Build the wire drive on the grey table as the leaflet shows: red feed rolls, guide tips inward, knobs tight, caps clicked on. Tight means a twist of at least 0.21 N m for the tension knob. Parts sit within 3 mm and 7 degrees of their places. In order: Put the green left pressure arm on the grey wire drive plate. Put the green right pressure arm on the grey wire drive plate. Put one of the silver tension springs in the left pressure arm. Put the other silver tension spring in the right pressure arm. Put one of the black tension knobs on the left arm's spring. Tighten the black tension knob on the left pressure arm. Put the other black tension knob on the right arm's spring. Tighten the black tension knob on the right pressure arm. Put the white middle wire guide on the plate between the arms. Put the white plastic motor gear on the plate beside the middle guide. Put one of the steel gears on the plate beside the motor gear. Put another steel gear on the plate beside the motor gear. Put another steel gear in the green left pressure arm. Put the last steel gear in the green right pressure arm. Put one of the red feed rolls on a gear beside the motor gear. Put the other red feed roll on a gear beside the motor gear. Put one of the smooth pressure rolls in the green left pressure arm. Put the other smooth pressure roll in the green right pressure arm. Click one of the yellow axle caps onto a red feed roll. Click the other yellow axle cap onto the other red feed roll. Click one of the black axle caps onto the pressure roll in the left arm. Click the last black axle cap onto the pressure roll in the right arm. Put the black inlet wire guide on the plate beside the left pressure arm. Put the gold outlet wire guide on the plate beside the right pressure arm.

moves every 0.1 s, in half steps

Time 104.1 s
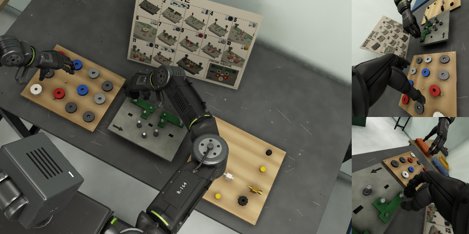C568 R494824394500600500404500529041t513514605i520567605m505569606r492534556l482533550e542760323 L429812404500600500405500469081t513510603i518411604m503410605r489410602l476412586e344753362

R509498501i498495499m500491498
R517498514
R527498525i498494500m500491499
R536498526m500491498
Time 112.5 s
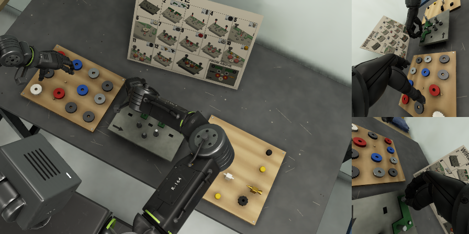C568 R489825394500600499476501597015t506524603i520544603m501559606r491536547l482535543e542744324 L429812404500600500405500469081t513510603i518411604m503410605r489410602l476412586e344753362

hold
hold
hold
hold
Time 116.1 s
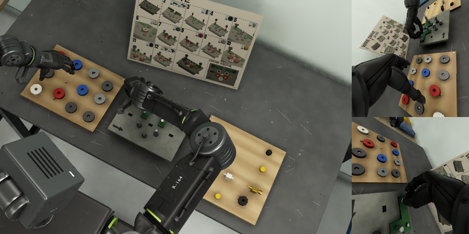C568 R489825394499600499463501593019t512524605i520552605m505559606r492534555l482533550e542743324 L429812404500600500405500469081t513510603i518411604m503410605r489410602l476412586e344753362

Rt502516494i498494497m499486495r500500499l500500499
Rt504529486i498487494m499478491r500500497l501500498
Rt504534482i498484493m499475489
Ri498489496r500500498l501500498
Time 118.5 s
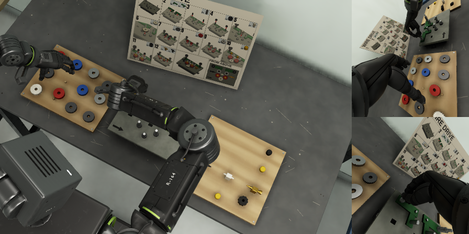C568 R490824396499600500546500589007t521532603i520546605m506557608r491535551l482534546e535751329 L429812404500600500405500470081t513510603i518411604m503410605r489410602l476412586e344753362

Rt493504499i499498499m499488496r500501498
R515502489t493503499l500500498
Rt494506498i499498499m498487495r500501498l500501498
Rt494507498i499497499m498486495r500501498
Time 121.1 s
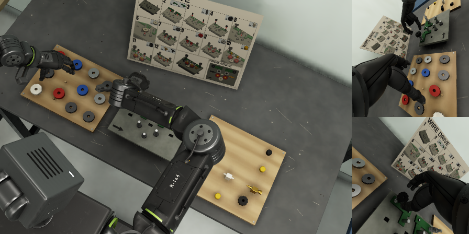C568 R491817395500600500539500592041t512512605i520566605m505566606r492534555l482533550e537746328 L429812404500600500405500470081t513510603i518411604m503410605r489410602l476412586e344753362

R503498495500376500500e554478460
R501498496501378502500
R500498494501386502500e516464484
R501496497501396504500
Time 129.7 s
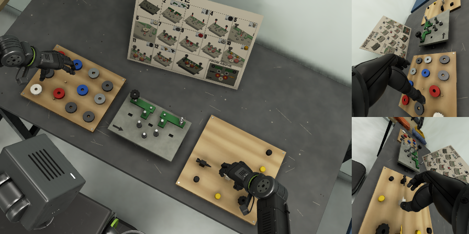C568 R569822322498600502437498578040t513513604i520566605m505565605r492534555l482533550e569750240 L430812404500600500405500470081t513510603i518411604m503410605r489410602l476412586e344752362

R573538431500504500500
R559542441
R546544454500504500500
R532546469
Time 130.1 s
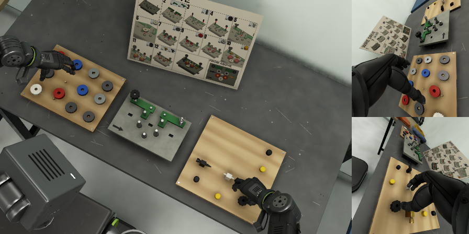C568 R579829312498600502439497579040t513513604i520566605m505565605r492534555l482533550e568751237 L430812404500600500405500470081t513510603i518411604m503410605r489410602l476412586e344752362

R519544479
R509536489499502498500
R503526495
R499516498
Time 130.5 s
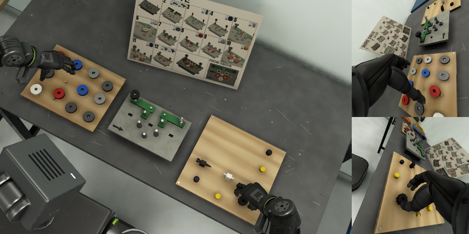C568 R581835311498600502439497579040t513513604i520566605m505565605r492534555l482533550e568752238 L430812404500600500405500470081t513510603i518411604m503410605r489410602l476412586e344752362

R499510498
R499504498
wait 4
R497498499
R496498501
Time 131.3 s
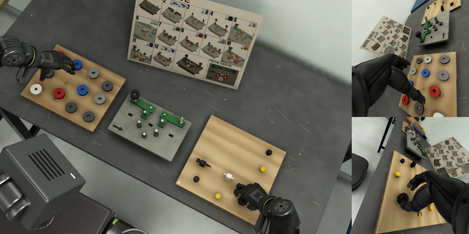C568 R581836311499600502439498579040t513513604i520566605m505565605r492534555l482533550e568753239 L430812404500600500405500470081t513510603i518411604m503410605r489410602l476412586e344752362

hold
hold
hold
R501508502
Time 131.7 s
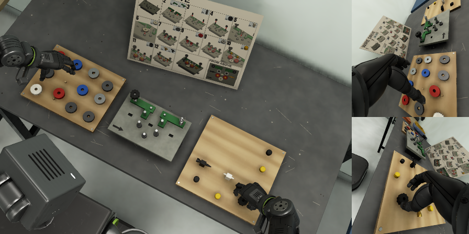C568 R581836311499600502439498579040t513513604i520566605m505565605r492534555l482533550e569753239 L430812404500600500405500470081t513510603i518411604m503410605r489410602l476412586e344752362

R504520505
R504532505
R501536504
R500530500
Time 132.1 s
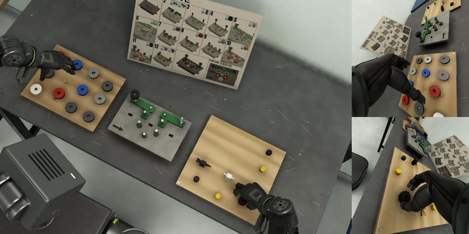C568 R582841312498600502439498579040t513513604i520566605m505565605r492534555l482533550e569754242 L430812404500600500405500470081t513510603i518411604m503410605r489410602l476412586e344752362

R497522499
R499512498
hold
hold
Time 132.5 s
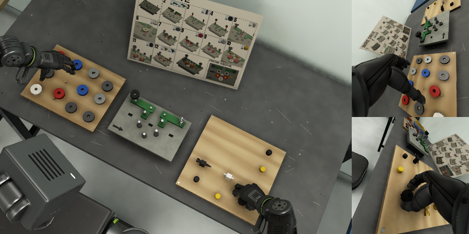C568 R582844312499600502439498580040t513513604i520566605m505565605r492534555l482533550e570755244 L430812404500600500405500470081t513510603i518411604m503410605r489410602l476412586e344752362

Rt500503500i500498500m500498500
Rt500509500i500492500m500492500
Rt500506500i500493500m500494500
Rt500505500i500498500m500498500
Rt500501500i500499500m500499500
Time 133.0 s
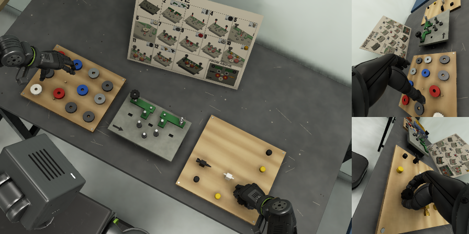C568 R582844312499600502439498579028t513519604i520559605m505559605r492534555l482533550e570755244 L430812404500600500405500470081t513510603i518411604m503410605r489410602l476412586e344752362

Rt500504500i500496500m500496500
Rt500504500
Rt500499500i500496500m500501500
Rt500505499i499500500m500498499
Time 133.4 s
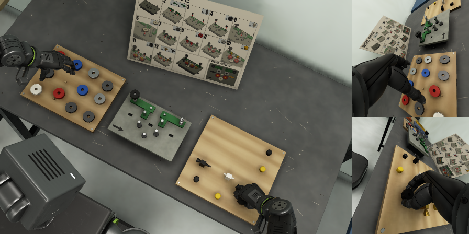C568 R582843312499600502439498579026t513519605i520557605m505559605r492534555l482533550e570755244 L430812404500600500405500470081t513510603i518411604m503410605r489410602l476412586e344752362

Rt501511497i499498499m500496498r500500498l500500499
Rt501514497i499497499m500494498l501500498
Rt501512498i500495499r500500497
Rl501500498
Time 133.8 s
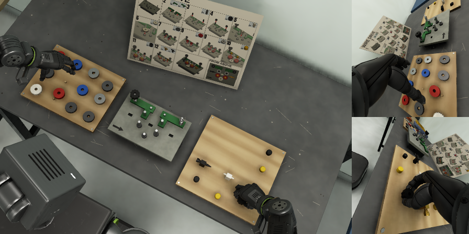C568 R582844312499600502439498579024t513522605i520557605m505559605r492534553l483533548e570755244 L430812404500600500405500470081t513510603i518411604m503410605r489410602l476412586e344752362

Rt500511497m500493498r500500498l500500498
Ri499494499r500500498l500500498
hold
Rt501512497r500500498l500500498
Rr500500498
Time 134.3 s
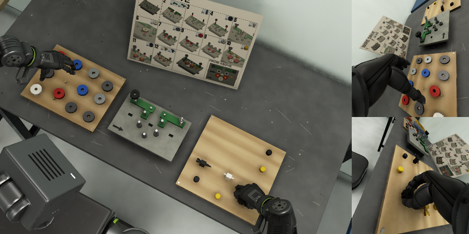C568 R582844312499600502439498579024t513521604i520557605m506558605r492534550l482533545e570755244 L430812404500600500405500470081t513510603i518411604m503410605r489410602l476412586e344752362

Rr500500498l500501498
R497488499t501513496r500501498
R497472499
R496444501501496502500
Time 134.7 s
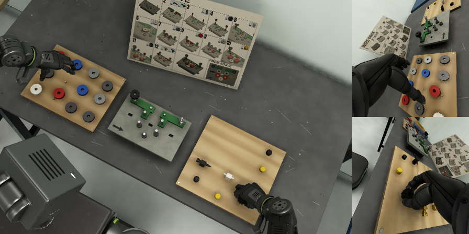C568 R582841312499600502439498579023t513522604i520557605m506558605r492534548l482534543e570755243 L430812404500600500405500470081t513510603i518411604m503410605r489410602l476412586e344752362

R492416507501490502500
R483394520501484502500
R471388534500480500500
R456394552500478500500t501512497i499494498r499501499l500501499
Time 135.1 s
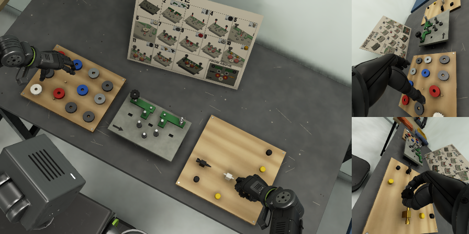C568 R579825316498600502433497574023t513522604i520557605m506558605r492535548l482534543e569751239 L430812404500600500405500470081t513510603i518411604m503410605r489410602l476412586e344752362

R440408569500478500500e512484530
R430428583500478500500e515484554 Le500508500
R423446594500478500500e519484574
R418462599500478500500e518486589
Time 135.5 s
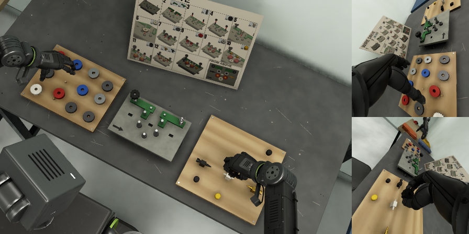C568 R568813330498600502424497565023t513521604i520557605m506558605r491535547l482535543e571749246 L430812404500600500405500470081t513510603i518411604m503410605r489410602l476412586e344753362

R415474602500478500500
R413484603500478500500
R413494603501478502500
R413498603503480501500e498500618
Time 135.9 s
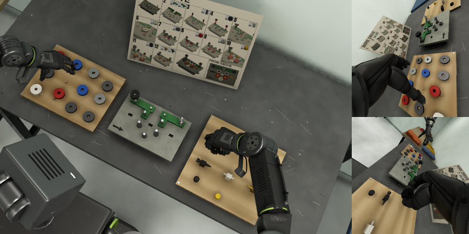C568 R554811347498600501416498554023t513521604i520557605m506558605r491535547l482535543e573748263 L430812404500600500405500470081t513510603i518411604m503410605r489410602l476412586e344753362

R414500600503480501500e489500623
R418502597502480499500e480498617
R423504589502478499500
R431506581502478499500
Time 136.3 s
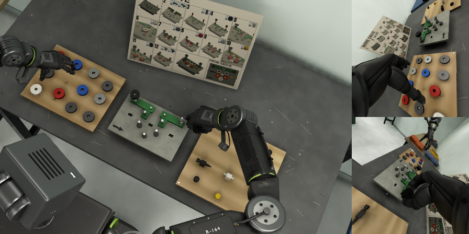C568 R540811363498600501410498544023t513521604i520557605m506558605r491535547l482535543e570747282 L430812404500600500405500469081t513510603i518411604m503410605r489410602l476412586e344753361

R440510569502478499500
R449512558503480501500
R460516546503480501500
R472520532502482499500
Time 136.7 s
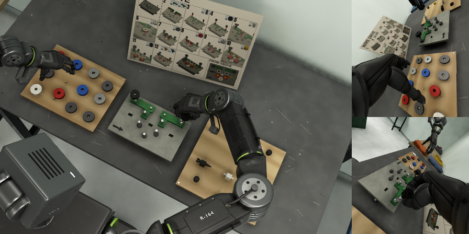C568 R533813373497600501406497534023t513521604i520557605m506558605r491535547l482535543e565750296 L430812404500600500405500470081t513510603i518411604m503410605r489410602l476412586e344753361

R485522517
R493520504
R499514498
hold
